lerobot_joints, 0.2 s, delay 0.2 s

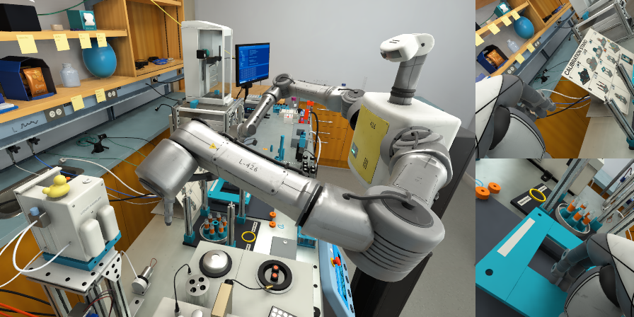R joints 76 66 -98 108 112 -28 -42, 585 -219 71, 0 0 -100, 18 98 0, 46, tips 13 20 134, 26 82 135, 6 82 135, -11 44 64. L joints 69 73 -50 84 122 -59 -38, 726 334 351, 13 -23 -96, -50 83 -26, 104, tips 9 10 133, 25 -112 135, 6 -113 135, -11 -113 131. Torso joints 855. Base. Camera 528 829 731, 4 -89 -46, -100 -6 3
{"right_j1.pos": 76.1, "right_j2.pos": 66.2, "right_j3.pos": -98.3, "right_j4.pos": 108.2, "right_j5.pos": 111.6, "right_j6.pos": -28.0, "right_j7.pos": -42.3, "right_grip.pos": 45, "right_thumb_x.pos": 13.5, "right_thumb_y.pos": 19.5, "right_thumb_z.pos": 133.8, "right_index_x.pos": 25.9, "right_index_y.pos": 82.1, "right_index_z.pos": 135.4, "right_middle_x.pos": 6.4, "right_middle_y.pos": 82.3, "right_middle_z.pos": 135.1, "right_ring_x.pos": -10.8, "right_ring_y.pos": 44.0, "right_ring_z.pos": 64.2, "left_j1.pos": 68.6, "left_j2.pos": 72.7, "left_j3.pos": -50.2, "left_j4.pos": 83.6, "left_j5.pos": 121.5, "left_j6.pos": -59.4, "left_j7.pos": -38.3, "left_grip.pos": 100, "left_thumb_x.pos": 8.8, "left_thumb_y.pos": 10.0, "left_thumb_z.pos": 133.1, "left_index_x.pos": 24.9, "left_index_y.pos": -112.4, "left_index_z.pos": 134.9, "left_middle_x.pos": 6.5, "left_middle_y.pos": -112.7, "left_middle_z.pos": 135.3, "left_ring_x.pos": -11.4, "left_ring_y.pos": -113.2, "left_ring_z.pos": 131.3, "t1.pos": 854.7, "forward.pos": 0.0, "left.pos": 0.0, "turn_left.pos": 0.0}

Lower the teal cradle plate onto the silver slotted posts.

{"right_j1.pos": 84.1, "right_j2.pos": 71.6, "right_j3.pos": -94.5, "right_j4.pos": 111.6, "right_j5.pos": 117.8, "right_j6.pos": -35.7, "right_j7.pos": -40.3, "right_grip.pos": 30, "right_thumb_x.pos": 17.4, "right_thumb_y.pos": 60.4, "right_thumb_z.pos": 120.2, "right_index_x.pos": 23.6, "right_index_y.pos": 59.2, "right_index_z.pos": 130.1, "right_middle_x.pos": 5.7, "right_middle_y.pos": 60.4, "right_middle_z.pos": 127.9, "right_ring_x.pos": -10.8, "right_ring_y.pos": 44.9, "right_ring_z.pos": 61.2, "left_j1.pos": 68.4, "left_j2.pos": 72.6, "left_j3.pos": -50.2, "left_j4.pos": 83.6, "left_j5.pos": 121.5, "left_j6.pos": -59.3, "left_j7.pos": -38.4, "left_grip.pos": 100, "left_thumb_x.pos": 8.8, "left_thumb_y.pos": 9.9, "left_thumb_z.pos": 133.1, "left_index_x.pos": 24.9, "left_index_y.pos": -112.5, "left_index_z.pos": 134.8, "left_middle_x.pos": 6.4, "left_middle_y.pos": -112.6, "left_middle_z.pos": 135.3, "left_ring_x.pos": -11.4, "left_ring_y.pos": -113.3, "left_ring_z.pos": 131.3, "t1.pos": 856.3, "forward.pos": -0.2, "left.pos": 0.0, "turn_left.pos": 0.0}
